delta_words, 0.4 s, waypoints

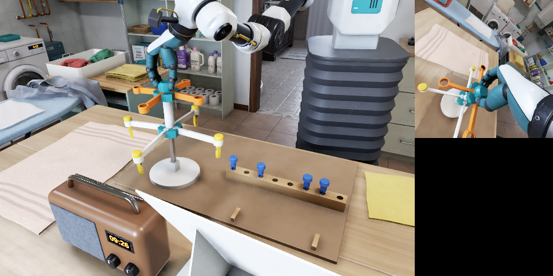R -119 258 753, -1 100 -1, -78 0 63, 29, tips 16 23 124, 24 66 125, 6 68 126, -10 43 56, -22 41 51. Base. Camera 553, -2 49 87, 100 4 0

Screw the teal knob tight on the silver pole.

R right 2 tipaway 0 close 14t500506499i499497499m500497499r500500500l501499501 B500500500
